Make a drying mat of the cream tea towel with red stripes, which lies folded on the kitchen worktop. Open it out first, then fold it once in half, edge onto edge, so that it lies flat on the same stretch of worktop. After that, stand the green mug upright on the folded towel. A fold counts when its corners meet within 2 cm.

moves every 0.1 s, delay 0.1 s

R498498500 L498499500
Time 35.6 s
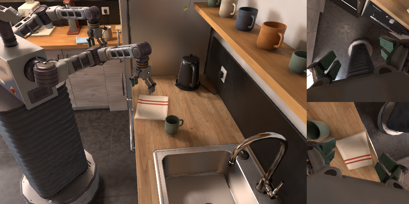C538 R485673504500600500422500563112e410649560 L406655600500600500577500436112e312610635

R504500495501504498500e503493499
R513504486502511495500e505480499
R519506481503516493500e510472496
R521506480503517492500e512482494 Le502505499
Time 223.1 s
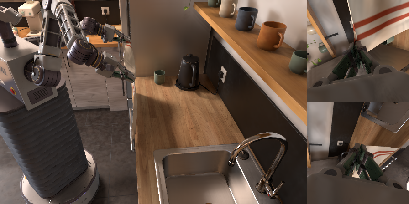C538 R474623455576561524442579482002e383564527 L460625567592538510462592496002e336645619

L498498501e495477506
Le495475505
Le495477504
Le495478503
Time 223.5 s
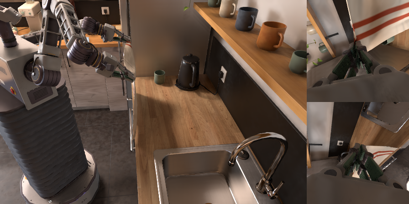C538 R474623455576561524442579482002e382564527 L460625567592539510462592496002e333634622

Le494475502
Le494476501
Le494477500
Le493474499
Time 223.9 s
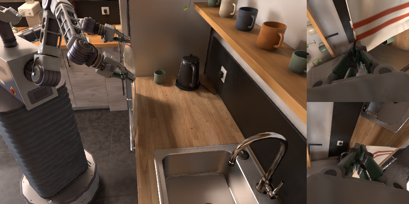C538 R474623455576561524442579482002e382564527 L460626567592538510462592496002e331624624

Le494475497
L498498501e494478497
R499499503 L498499505e496487499
R499500507499499500500 L499500508e497497502
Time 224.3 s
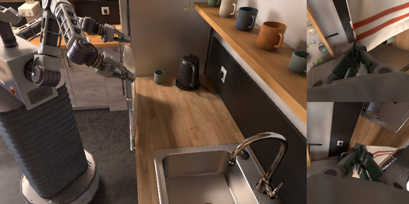C538 R474623455576561524442579482002e382564527 L460626567592539509462592497002e328613623

R499501510 L499501510
R500502511500499500500 L500502511
R502504510 L501504510
R503507508500499500500 L503507508
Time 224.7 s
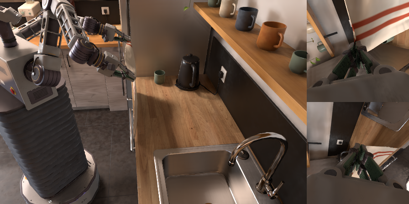C538 R474624459575561524442579481002e381565529 L461627571592539509461592496002e326613624

R505510505 L506510505
R507512503 L507513502
R510514501501501499500 L509514501500501499500
R512515501501501497500 L512515501500501498500
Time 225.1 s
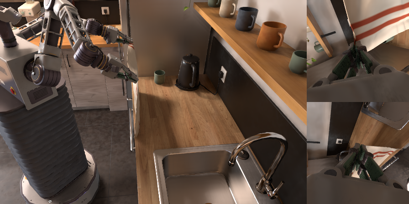C538 R477629462575561525442579480002e384566530 L464632574592539509461592496002e327616624

R513516501501502496500 L514517501500502497500
R514517501501503495500 L515517501500503496500
R516518502501503495500 L516518502500503496500
R517520503501502495500e518503494 L518519502500503496500
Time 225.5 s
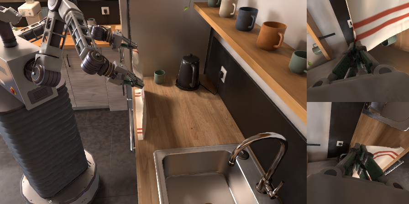C538 R484637463579556524446583483002e390567528 L471639574593535506465594498002e331622623

R519521502501503494500e520504493 L519521502500503495500
R519521501501503493500e522506493 L519522502500503495500
R519521501501503494500 L520522501500503495500
R520522502501503494500 L520522502500503495500
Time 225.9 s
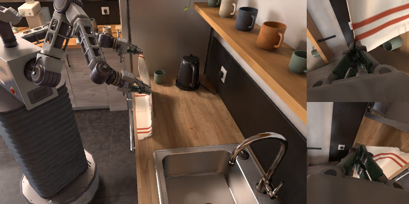C538 R493647464584549522453587487002e398568525 L480649575596530502470596499002e335631620

R520522503502503493500 L519522502500503495500
R519521503502503493500 L519521502500503495500
R519520502501503494500 L519520502500503495500
R518520502501503494500 L518520502500503495500
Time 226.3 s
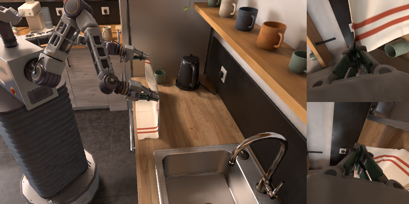C538 R503658465589541519460591491002e409573523 L490659576597523498477597500002e339641615

R517519502501503494500e525515494 L517519502500503495500
R515518501501503494500e523515493 L515518502500502496500
R511518501501502495500 L511518501500502497500
R507519501501501495500 L507518500500501497500
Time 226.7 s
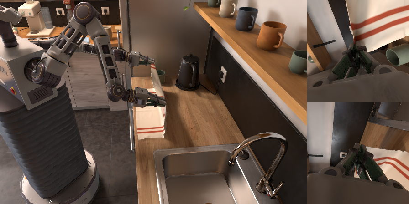C538 R511667465593533515467594494002e419579521 L499669577598517493483598501002e344651606

R503518501501501495500 L502517500
R500516501501500495500 L499517501
R498514500501500496500 L498514501
R497513499501500497500 L497513500
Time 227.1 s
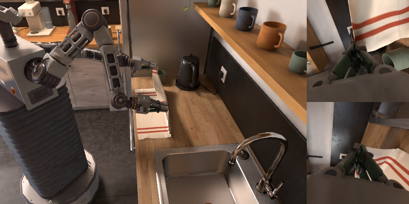C538 R514676466595526514474596495002e427586519 L501677577599515492485599501002e345659601

R497511500501500497500 L497511499
R497510499500500497500 L497510499
R498509500e510509492 L497508499
R498508500500500498500 L497507499
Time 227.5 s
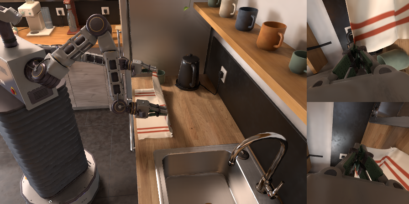C538 R513682465596522514478597496002e432591517 L501683577599515492485599501002e345663598

R498504500 L498503500
L498501500
hold
hold
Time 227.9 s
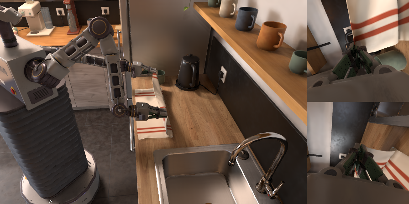C538 R513685465597521514480598496002e434593515 L501686577599515492485599501002e344665597

L497497500
hold
hold
hold
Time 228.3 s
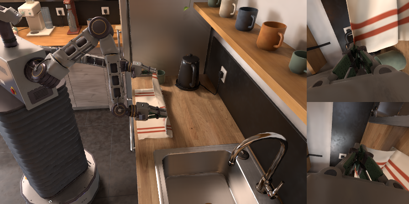C538 R513685465597521514479598496002e434592515 L501686577599515492485599501002e344665597

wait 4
R495501499 L494501499
R492505499e504503494 L490505499501499501500
R489509499500500500500e505502491 L488508499500498502500
R487510498500500501500e506503490 L486510498500498503500
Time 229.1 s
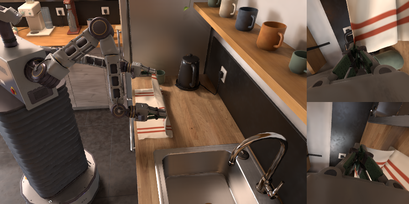C538 R511686465597521514479598496002e435593514 L499687577599516493484599501002e343667599

R484513497e507503489 L484513497500497503500
R481516497500501502500e508505487 L481515498500496503500
R479519496e509506486 L479518497500496503500
R478519496500500502500e510507484 L478518497500496504500e491508509
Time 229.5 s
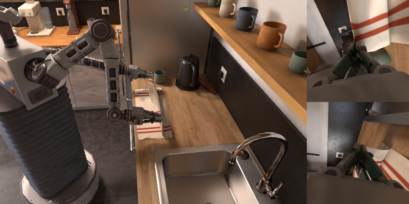C538 R505693464596523513477597496002e437594509 L493693576598520498480598500002e339671604

R477521496500501502500e511510483 L477520497500496504500
R477520496500501502500e510508483 L477519497500496503500
R477519497500501502500e509508483 L479518498500497503500
R479517497500501502500e508508484 L481516498500497502500
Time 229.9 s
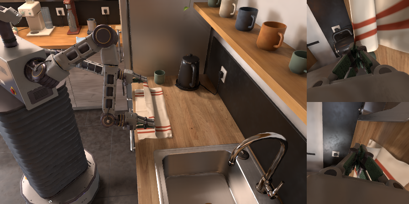C538 R496702463596526512474597496002e441597501 L484702575597526504474597499002e334677608

R483513498500501502500e506504480 L484513498500497502500
R485511497500501502500e504501475 L486511499500497501500
R488509498e503501477 L488508498500498501500
R490507498500500501500e503502484 L490506498
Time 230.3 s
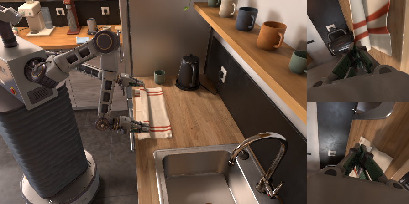C538 R489709461595529510471596497002e444599492 L477709574596528508472596497002e330682610

R494502499e501501491 L494503499500499501500
R497499500
hold
hold
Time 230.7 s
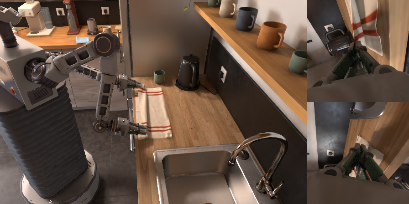C538 R486712461595530510470595497002e444599488 L475711574595530510471596497002e328683610

hold
L498498500
hold
hold
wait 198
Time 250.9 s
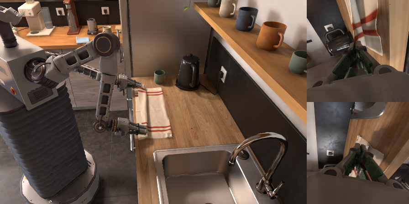C538 R486712461595530510470595497002e444599488 L475711574595530510471596497002e328683610

hold
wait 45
R496501499e501501493 L496501499
R493503498e502503487 L494503499
R491505498e503504484 L492505498
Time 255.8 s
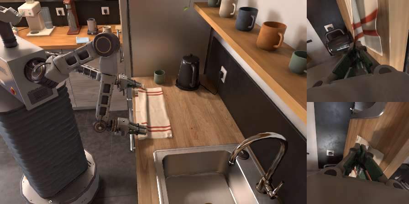C538 R486712461595530510470595496002e444600487 L474712574595530510471596497002e328684610

R491506498e503505482 L491506497
R491507497e503507482 L491508498
R491507497e502507482 L491508499
R493507498e501506482 L493507499
